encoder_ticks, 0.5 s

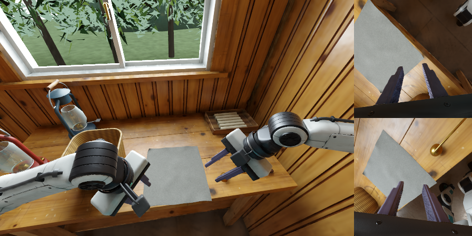R joints 84 70 -95 131 84 -57 -61, 377 -170 116, 17 41 -90, -82 -44 -36, 45. L joints 57 32 -68 132 58 -104 139, 347 76 107, 21 -11 -97, -75 62 -23, 45. Torso joints 400. Camera 154 -11 559, 76 -10 -64, -13 -99 0
2999,2848,963,3536,3004,1403,1348,45,2695,2408,1269,3553,2704,865,3628,45,400

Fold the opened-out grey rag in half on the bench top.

3056,2710,984,3401,3079,1279,1154,48,2798,2376,1227,3469,2803,901,3429,48,402
